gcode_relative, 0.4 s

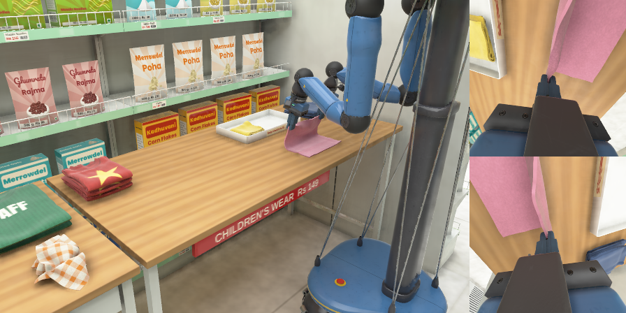R 393 -101 906, 23 -1 -97, 97 -3 23, 3. L 405 115 908, 24 -1 -97, -97 3 -24, 4. Base. Camera -518 1423 1454, 64 -66 -40, -72 -69 -1

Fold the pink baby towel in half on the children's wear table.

T1 G91 G1 X-24.9 Y2.4 Z-5.6 A0.1 B-5.5 C0.4 S1.2
T2 G91 G1 X-25.6 Y1.7 Z-6.8 A-0.3 B-4.9 C-0.4 S1.6
